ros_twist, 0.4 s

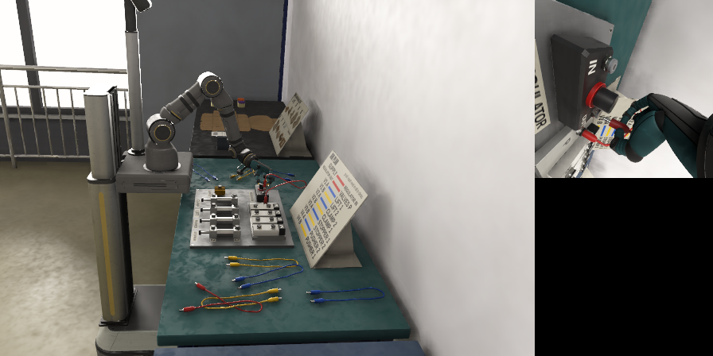R 484 -71 96, 3 -91 -41, 100 3 1, 2, tips 16 28 91, 17 46 91, 6 38 53. Base. Camera 285 -1752 832, 11 92 -39, 99 -10 6

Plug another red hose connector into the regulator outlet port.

twist: {linear: {x: 0.003, y: 0.001, z: -0.008}, angular: {x: -0.03, y: -0.12, z: 0.00}}
gripper: {position: 0.000}
thumb: {thumb_x: 0.000, thumb_y: 0.000, thumb_z: 0.000}
index: {index_x: 0.000, index_y: 0.000, index_z: 0.000}
middle: {middle_x: 0.000, middle_y: 0.000, middle_z: 0.000}
cmd_vel: {linear: {x: 0.000, y: 0.000}, angular: {z: 0.000}}
